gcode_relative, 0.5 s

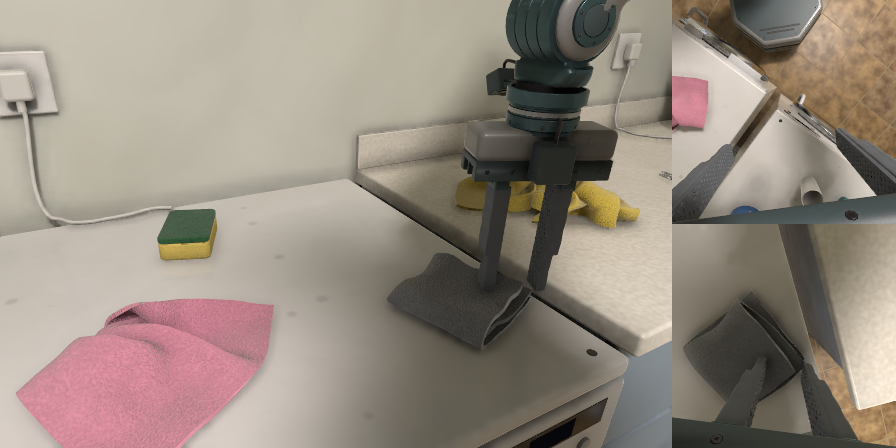R 228 -556 37, 0 0 -100, -94 -34 0, 44. L 593 -37 288, 0 0 -100, 0 100 0, 128. Camera 279 -72 307, 27 -86 -42, -95 -30 1

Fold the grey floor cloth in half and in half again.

T1 G91 G1 X-35.6 Y-13.9 Z1.0 A0.0 B0.0 C0.0 S43.5
T2 G91 G1 X0.0 Y-0.1 Z0.0
